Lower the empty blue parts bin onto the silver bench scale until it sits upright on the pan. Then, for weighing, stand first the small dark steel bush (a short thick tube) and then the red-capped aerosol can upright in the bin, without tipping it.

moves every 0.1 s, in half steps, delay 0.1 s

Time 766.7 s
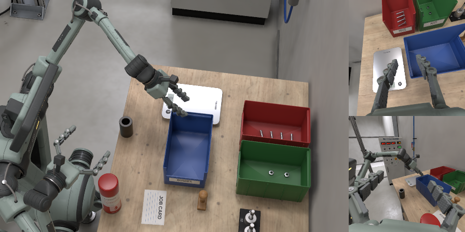C556 R439858468554507584580527447116e414934390 L510899529564577492487500401054e425858605

L526548491
L532554492
L531552496500500500500
L525542497e518508489
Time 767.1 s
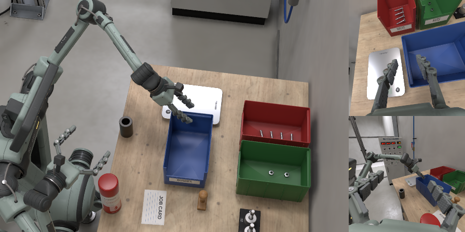C556 R439858468554507584580527447116e414934390 L516911527563577492487500401054e430862603

L519532498500500500500e512504490
L513520498
L508512500
hold
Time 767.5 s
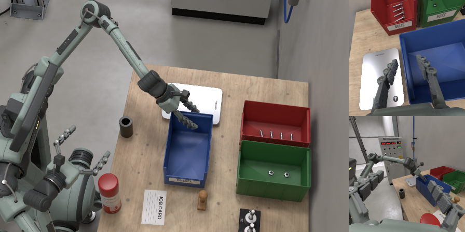C556 R439858468554507584580527447116e414934390 L519916527563577492487500401054e432863601

L500500500
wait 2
L500500500500500500460
L500500500500500500460
L500500500500500500460
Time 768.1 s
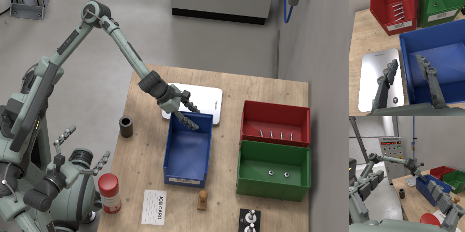C556 R439858468554507584580527447116e414934390 L520916527563577492487500401054e432863601

hold
L500500500500500500460
L500500500500500500462
hold
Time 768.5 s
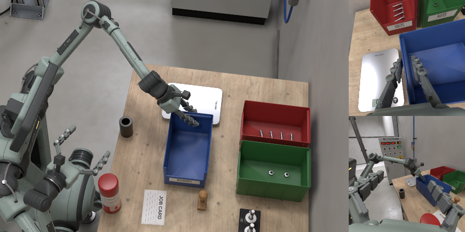C556 R439858468554507584580527447116e414934390 L520916527563577492487500401011e432863601

hold
hold
hold
L500494500
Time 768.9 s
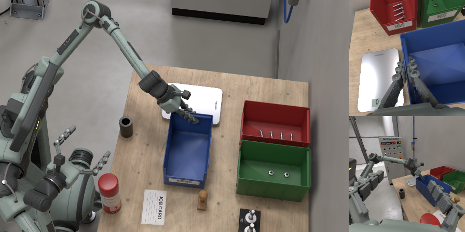C556 R439858468554507584580527447116e414934390 L520916527563577491487499401003e432863601

L500486500
L500468502
L501444506
L505430525
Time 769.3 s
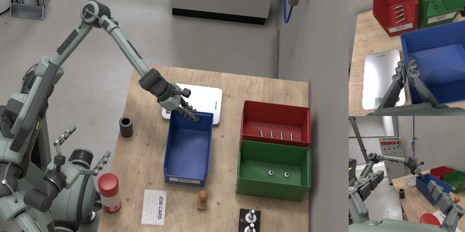C556 R439858468554507584580527447116e414934390 L520908528563577493487502401002e431861601

L509430559
L515450587e473512552
L519470600496500499500e474522558
L520488604498500500500e476530558
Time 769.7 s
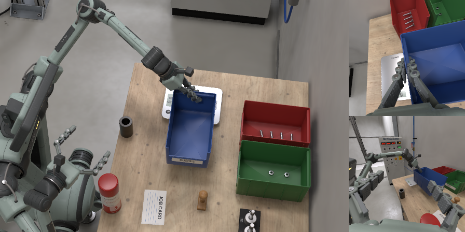C556 R439858468554507584580527447116e414934390 L523899544563577492486501401002e426864610

L520496606e479534555
L520498606498500500500e480534551
L520498606e480534547
L519500600e482532541
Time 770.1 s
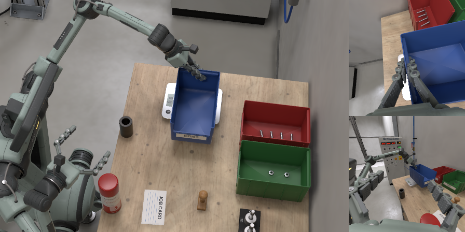C556 R439858468554507584580527447116e414934390 L527898568563577491485501401002e422871622

L516504593
L512510572e494536529
L508514542e500532520
L504510519e502520511
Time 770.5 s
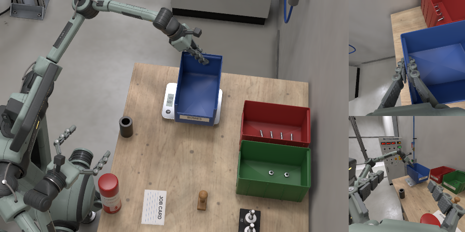C556 R439858468554507584580527447116e414934390 L530901584563577492486501401002e420878628

hold
hold
hold
L498498500496500501500
hold
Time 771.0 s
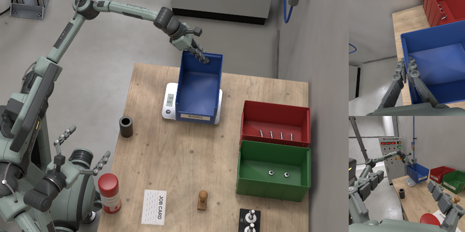C556 R439858468554507584580527447116e414934390 L530901584563577492486501401002e420879628

hold
L500506500
L500514500496502499500
L500524502494502499500
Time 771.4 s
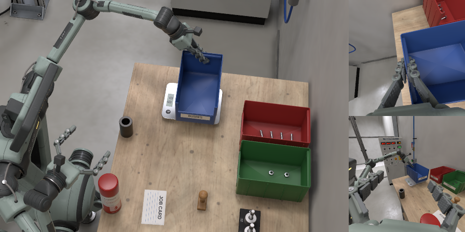C556 R439858468554507584580527447116e414934390 L530902584563577491486500401002e420880629

L500530502494502501500
L498530500
L498524500496500501500
L498516502
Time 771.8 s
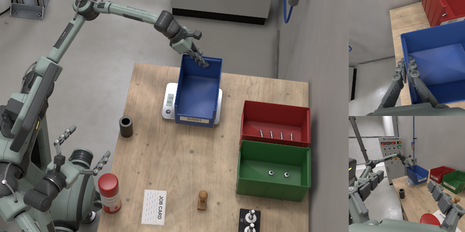C556 R439858468554507584580527447116e414934390 L530910585563577489485498401002e420884631

L500510500
L500506500
hold
L498500500
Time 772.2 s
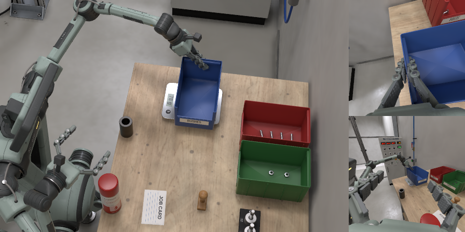C556 R439858468554507584580527447116e414934390 L530911585563577488485497401002e420885632

hold
hold
L500500500
L500500500502500498540
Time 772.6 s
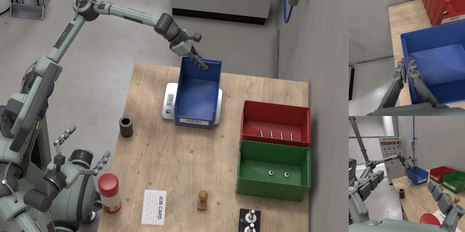C556 R439858468554507584580527447116e414934390 L530912585563577488485497401002e419885632

L500500500502500498540
L500500500500500498540
L500500500500500500540
L500500500500500500540
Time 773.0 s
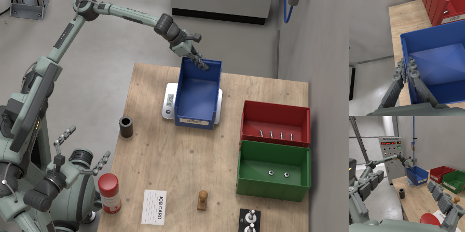C556 R439858468554507584580527447116e414934390 L530912585563577489485497401006e420885632

L500502500500500500540
L500502500500500498540
L500500500500500498540
L500500500500500500532
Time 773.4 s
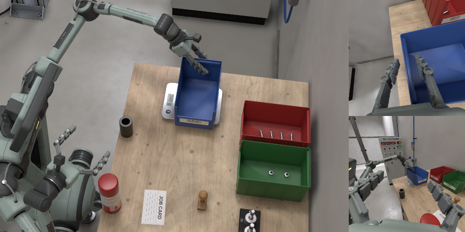C556 R439858468554507584580527447116e414934390 L530912585563577489485498401066e419885632

hold
L500500500
hold
L498496502
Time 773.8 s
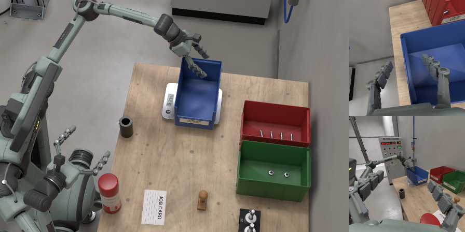C556 R439858468554507584580527447116e414934390 L530912585563577489485498401084e419885632

L489484502
L479466504
L460440504e479482504
L443424501502502502500
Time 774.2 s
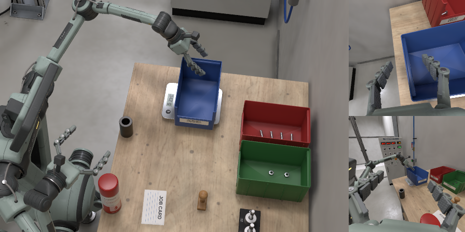C556 R439858468554507584580527447116e414934390 L527906585563577489485498401084e416883633

L429420490501502504500
L423430479501502506500
L416448463503502507500e485490503
L412464450503502507500
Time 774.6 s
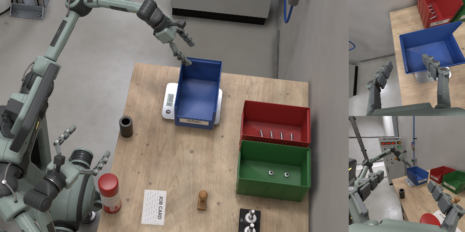C556 R439858468554507584580527447116e414934390 L511890582561578488484498401084e411880634

L412482442502502509500
L411494434502504509500
L414502428502504509500e502488492
L414506428502504511500e506486489
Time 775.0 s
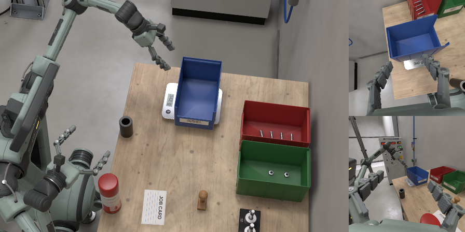C556 R439858468554507584580527447116e414934390 L492886569558581489482499402084e409877633

L415506426502504511500
L415506426502504509500
L415506426502506509500
L414508428502506511500
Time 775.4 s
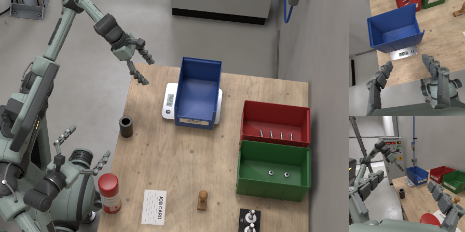C556 R439858468554507584580527447116e414934390 L473887553553584489479500402084e410871630

L414512428502504511500e512468468
L419520425500504508500e517470465
L433540428500504508500e517472465
L448560433500502508500e517474467
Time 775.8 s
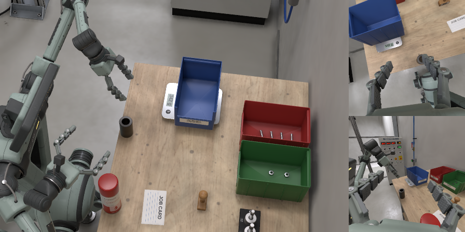C556 R439858468554507584580527447116e414934390 L455891537548587489477501403084e412864622

L473572450500502508500e519488475
L496570469
L507552483499502504500
L508532491
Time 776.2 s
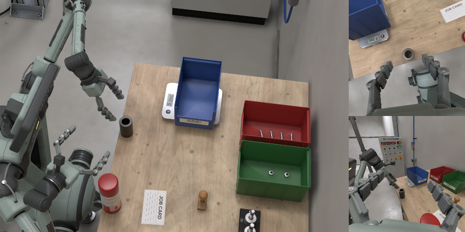C556 R439858468554507584580527447116e414934390 L451905528544589490476501403084e417863618

L505516497
hold
hold
hold
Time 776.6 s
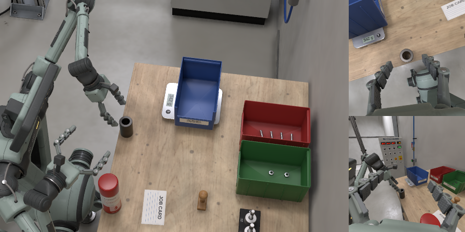C556 R439858468554507584580527447116e414934390 L452908527544589489475500403084e417864618

L502506498
L506518499
L515536497
L522552494500502500500
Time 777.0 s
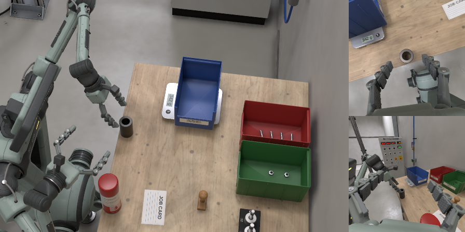C556 R439858468554507584580527447116e414934390 L454912527544589489475500403084e419865618

L522558494e518514500
L522558494e517512497
L517546495e515510497
L513536496
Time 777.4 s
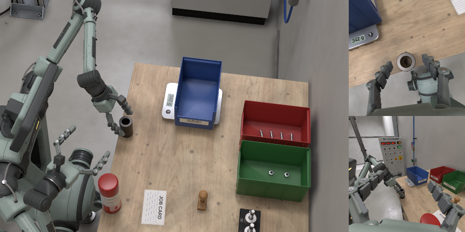C556 R439858468554507584580527447116e414934390 L459925526543589489474500403084e423868617

L509522498
L504512499
hold
L500502500
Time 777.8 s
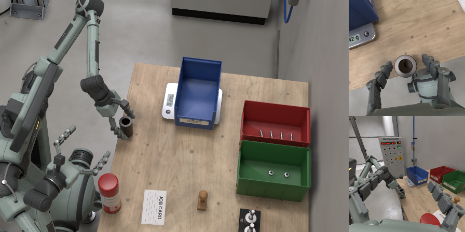C556 R439858468554507584580527447116e414934390 L459928525544589489474500403084e425869617

hold
hold
L500500500500500500460
L500500500500500500460
L500500500500500500460
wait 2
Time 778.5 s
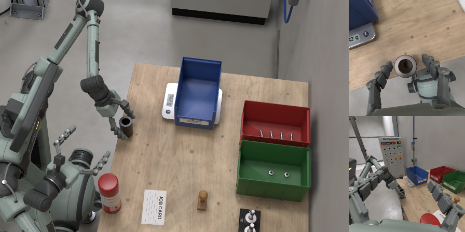C556 R439858468554507584580527447116e414934390 L459928525544589489474500403080e425869617

L500500500500500500460
L500500500500500500460
L500500500500500500460
L500500500500500500490
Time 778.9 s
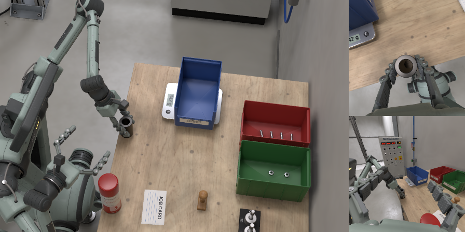C556 R439858468554507584580527447116e414934390 L459928525544589489474500403046e425869617

L500500500500500500490
L500500500500500500490
hold
L500498500
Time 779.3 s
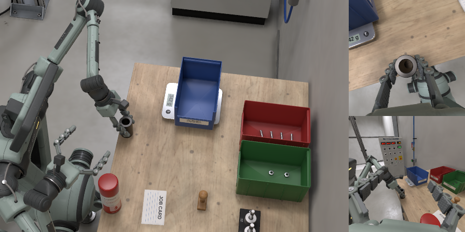C556 R439858468554507584580527447116e414934390 L459928525544589489474500403046e425869617

L500490500
L500480500
L504456501
L509434504
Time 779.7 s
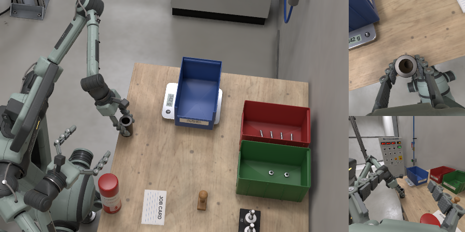C556 R439858468554507584580527447116e414934390 L460924526543589489474500403046e424868617

L522416514500498500500
L536410523500496500500e483488505
L548412528498496500500e485490503
L553416531500496498500e492492500
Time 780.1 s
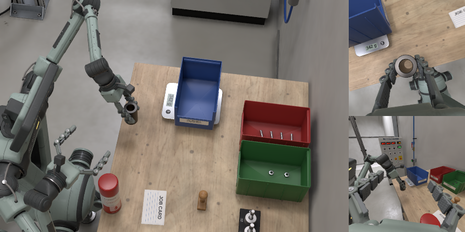C556 R439858468554507584580527447116e414934390 L469904531543590489476499403046e421867618

L559422534500496498500e497492495
L562428535500496498500e502492492
L568436540500494498500e506496491
L573446543e508498491
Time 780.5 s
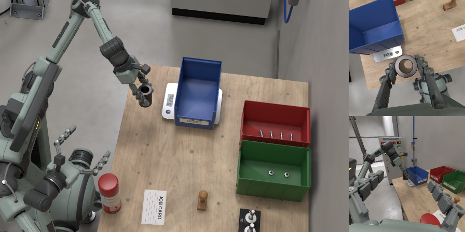C556 R439858468554507584580527447116e414934390 L483889540543590491480500402046e422865616

L579458546500496498500e510500490
L581470547500494498500e514502489
L584482547500494498500e518506489
L586492550e520508490
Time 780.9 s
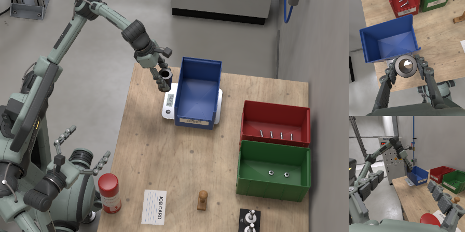C556 R439858468554507584580527447116e414934390 L502884550543590492483499401046e425866614

L586498550500496498500e521510488
L586498550e524510482
L579500544500496498500e524508480
L568504538e522510482
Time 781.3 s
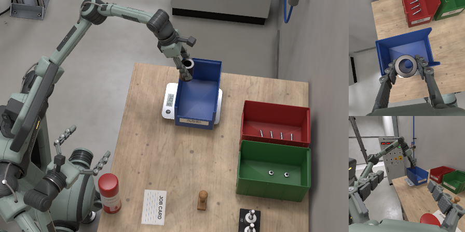C556 R439858468554507584580527447116e414934390 L520885561543590493485499401046e431868610

L544508525e514508491
L524510513e506508499
L507504504e502504502
L500498498500500498500e498500500
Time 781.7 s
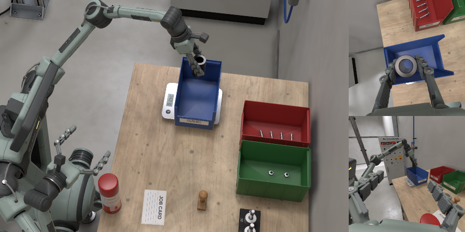C556 R439858468554507584580527447116e414934390 L525887564544590493486500401046e433870609

hold
hold
L498494500
hold
L500500500
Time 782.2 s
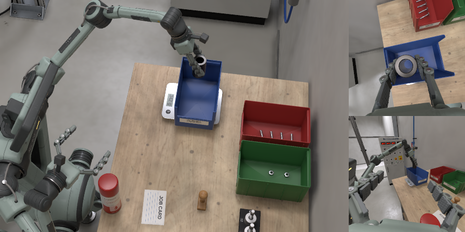C556 R439858468554507584580527447116e414934390 L525887564544589493486500401046e433870609

L502510498
L509530498
L517556497
L525574497
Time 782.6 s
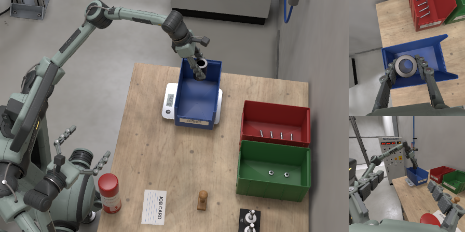C556 R439858468554507584580527447116e414934390 L528897563544589493486500401046e434873610

L527584497
L523580496
L519572496
L515556497e507516505
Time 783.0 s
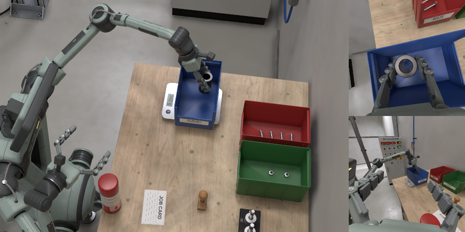C556 R439858468554507584580527447116e414934390 L533913563544589493486500401046e438880613

L506540499e503510505
L500526500e501508506
L498518500e501508504
L498510500e500504502
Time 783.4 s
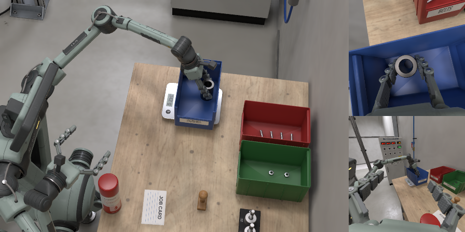C556 R439858468554507584580527447116e414934390 L534921563544589493486500401046e438882614

L498504500e500502500
L498498500
hold
hold
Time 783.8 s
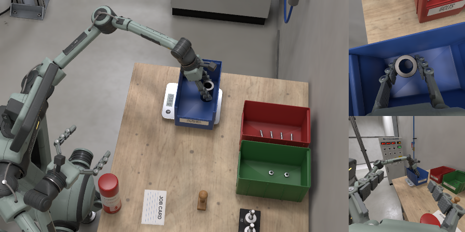C556 R439858468554507584580527447116e414934390 L534922563544589493486500401046e438883614

R498500500500500500484 L500502500500500500518
hold
R500500500
hold
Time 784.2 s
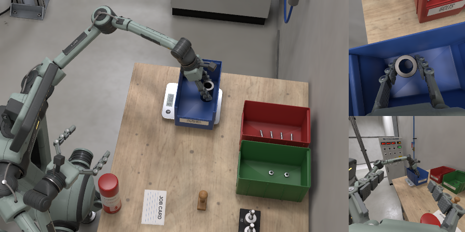C556 R439858468554507584580527447105e414934390 L534922563545589493486500401060e438883614

hold
hold
R497506495498502502500 L498494500
R493516486495504503500 L494482501
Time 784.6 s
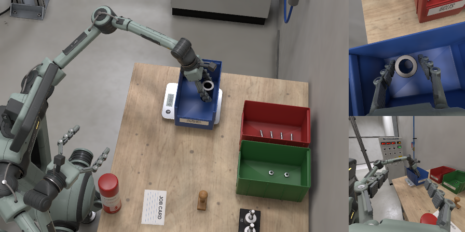C556 R438859468554508584580527446100e414934389 L534922563544589493486500401064e438883614

R483534470486510507500 L485456501
R472556454475520513500 L479430502
R465572442464530519500 L473412503
R462578435455536524500 L471406504
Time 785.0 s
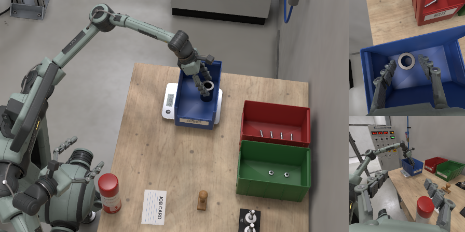C556 R432872457566531568565521427100e402931381 L529906563545589493485500401064e436878613

R468582437452538527500e402442450 L464410509500498498500e476464499
R475586440454536528500e373442452 L452420517499494494500e464468515
R485582452461530523500e382454467 L437432522500494492500
R502570470470522517500e432470484 L423446528500494492500
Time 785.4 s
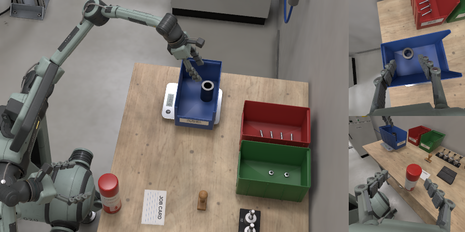C556 R428888446571558539544507410100e377920371 L519890566549587495489500401064e428872617

R513552488482514511500e467482493 L418462533499494494500
R513530496491508506500e484490499 L416474534499494494500
R508512500e494492499 L422480532499494494500
L436486526
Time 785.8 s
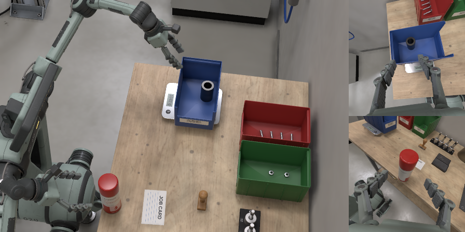C556 R430896444570565528537500407100e372918370 L499883574555584496493500400064e416874628

L455492520500498500500
L471496511500498500500
L487498506
L496500501
